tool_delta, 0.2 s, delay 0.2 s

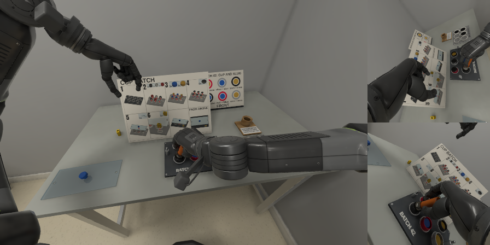R -23 364 273, -16 94 31, -57 -34 75, 13, tips 16 32 124, 25 59 125, 6 60 125, -10 43 56, -22 42 51. L -177 160 351, 1 100 0, -79 0 -62, 28, tips 15 -17 124, 15 -77 126, 6 -43 74, -10 -40 66, -21 -39 60. Base. Camera 462, -3 65 76, 100 4 0

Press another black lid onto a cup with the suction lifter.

R497501484493500503487t502522492i497489497m499488495r500500500l500500500 L499500500t500500500i500500500m500500500r500500500l500500500 B500500500
